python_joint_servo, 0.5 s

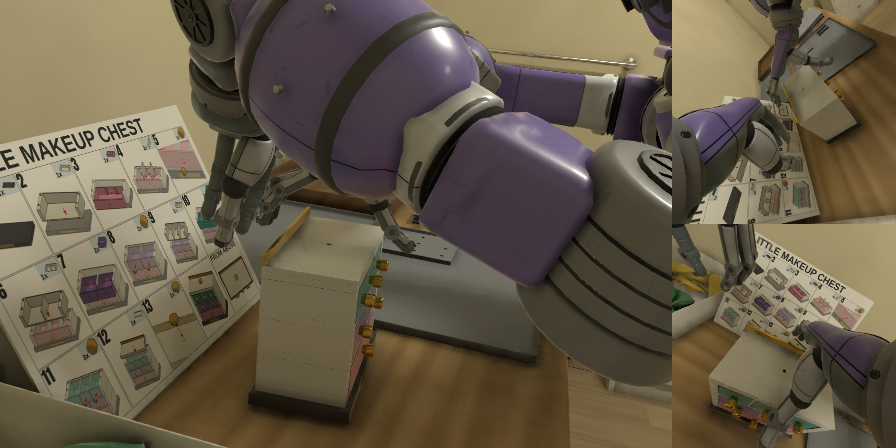R joints 123 7 -83 109 53 -94 100, 466 136 167, 2 16 -99, 100 3 2, 96, tips 15 -36 106, 21 129 107, 4 130 108, -13 130 104. L joints 117 70 -63 94 114 -81 -58, 516 297 229, 20 4 -98, -17 99 0, 24, tips 15 -27 124, 21 -66 126, 4 -66 126, -13 -66 121. Torso joints 334. Base. Camera 280 816 426, 25 -92 -32, -95 -29 9
right.servo_j([2.150, 0.113, -1.456, 1.908, 0.930, -1.645, 1.752])
right.gripper.move(0.096)
right.move_thumb(0.015, -0.036, 0.106)
right.move_index(0.021, 0.129, 0.107)
right.move_middle(0.004, 0.130, 0.108)
right.move_ring(-0.013, 0.130, 0.104)
left.servo_j([2.046, 1.214, -1.106, 1.637, 1.986, -1.422, -1.004])
left.gripper.move(0.024)
left.move_thumb(0.015, -0.027, 0.124)
left.move_index(0.021, -0.066, 0.126)
left.move_middle(0.004, -0.066, 0.126)
left.move_ring(-0.013, -0.066, 0.121)
torso.move(0.334)
base.move(0.000, 0.000, 0.000)

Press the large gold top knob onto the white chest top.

right.servo_j([2.177, 0.109, -1.419, 1.898, 0.966, -1.668, 1.733])
right.move_thumb(0.016, -0.036, 0.107)
right.move_index(0.021, 0.130, 0.107)
left.move_ring(-0.013, -0.067, 0.121)
